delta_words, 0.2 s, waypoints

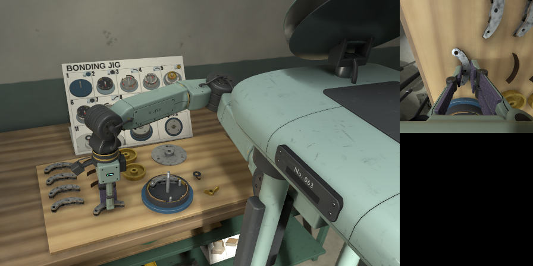R -189 688 745, 1 100 1, -39 0 92, 16. Base. Camera 726, 4 52 85, 100 -8 0

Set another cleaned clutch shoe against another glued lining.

R up 8 close 16 B500500500
